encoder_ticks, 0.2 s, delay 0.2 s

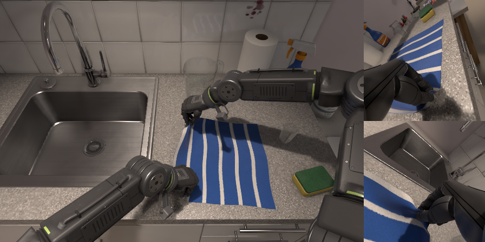R joints -36 114 23 102 117 -31 -15, 532 -343 57, 6 3 -100, 86 50 7, 0, tips 12 34 106, 16 44 106, 2 41 106, -11 38 102, -24 40 92. L joints 97 4 -102 92 112 -43 -25, 385 -175 15, 0 0 -100, 25 97 0, 0, tips 12 -29 106, 19 -41 105, 3 -41 106, -10 -39 103, -24 -41 92. Torso joints 668. Camera 209 24 633, 46 -46 -76, -71 -70 1
1639,3351,2311,3214,3376,1692,1881,0,12,34,106,16,44,106,2,41,106,-11,38,102,-24,40,92,3153,2090,886,3100,3320,1555,1763,0,12,-29,106,19,-41,105,3,-41,106,-10,-39,103,-24,-41,92,668

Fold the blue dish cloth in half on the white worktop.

1640,3350,2310,3215,3375,1692,1882,0,15,57,96,17,30,100,4,34,103,-11,38,102,-24,40,92,3182,2097,924,3103,3343,1516,1771,0,15,-55,96,16,-29,99,4,-37,103,-10,-39,102,-23,-40,92,668
